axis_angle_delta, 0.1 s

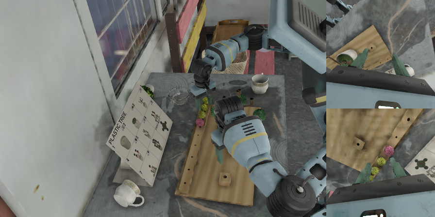R 591 -123 158, 0 0 -100, 71 71 0, 54. L 420 300 301, 1 0 -100, 71 71 1, 68. Base. Camera 315 1057 1164, 30 -71 -63, -95 -27 -14

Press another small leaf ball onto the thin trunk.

right position: 1.7 -2.2 -3.6; rotation: -0.10 -0.98 -0.16 0.3
left position: 0.0 0.0 0.0
